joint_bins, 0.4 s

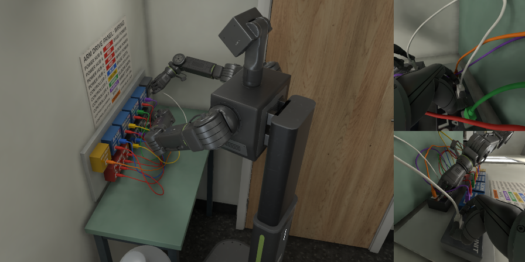R joints 57 32 -43 49 106 -68 -136, 679 -219 1047, 70 29 -66, -38 92 1, 6, tips 17 26 90, 15 51 91, 6 38 53, -8 36 46, -18 35 43. L joints 55 -3 -86 55 -3 -39 16, 632 -108 928, 70 29 -65, -41 91 -4, 6, tips 16 -26 91, 16 -50 92, 5 -38 53, -9 -36 46, -19 -35 42. Torso joints 855. Base. Camera -385 962 1975, 45 -66 -60, -83 -56 0

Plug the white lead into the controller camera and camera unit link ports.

124 133 129 139 128 130 133 25 128 111 138 125 144 138 128 128 128 128 128 128 128 128 128 127 130 128 136 127 122 128 20 126 148 140 124 107 140 128 130 135 128 130 134 129 130 133 128 128 128 128
